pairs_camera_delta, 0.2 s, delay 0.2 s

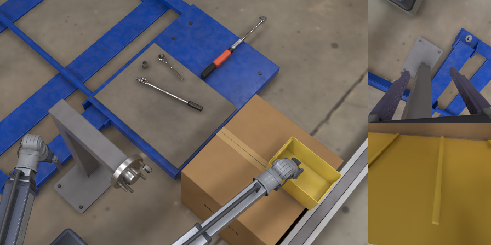R 444 177 1934, 43 5 90, -70 -62 37, 30. L -541 175 1967, -1 42 91, -99 -11 4, 80. Camera 2318, 1 -42 -91

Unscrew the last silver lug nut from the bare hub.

R: position x=+1 y=-1 z=-2 rotation rx=+0.6 ry=+0.9 rz=-0.4 | L: position x=+0 y=+0 z=+0
